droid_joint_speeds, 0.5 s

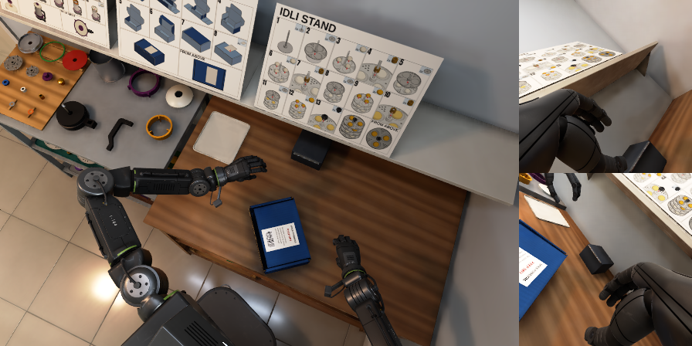R joints 114 46 -125 115 68 -20 37, 520 -75 987, 15 18 -97, 64 73 24, 36, tips 13 15 104, 18 64 106, 3 64 106, -11 64 102, -23 65 92. L joints 94 83 -120 118 109 21 -29, 531 274 985, 66 -33 -67, -60 30 -74, 40, tips 13 -13 104, 18 -65 105, 4 -66 105, -10 -66 102, -23 -68 92. Torso joints 704. Base. Camera 223 -40 2122, 25 26 -93, 71 -71 0

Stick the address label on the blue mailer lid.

[-0.02, 0.03, 0.03, -0.01, 0.04, 0.00, -0.05, 0.55, 0.000, 0.000, 0.000, 0.000, 0.000, 0.000, 0.000, 0.000, 0.000, 0.000, 0.000, 0.000, 0.000, 0.000, 0.000, 0.00, 0.00, 0.00, 0.00, 0.01, 0.00, -0.01, 0.50, 0.000, 0.000, 0.000, 0.000, 0.000, 0.000, 0.000, 0.000, 0.000, 0.000, 0.000, 0.000, 0.000, 0.000, 0.000, -0.001, 0.000, 0.000, 0.000]
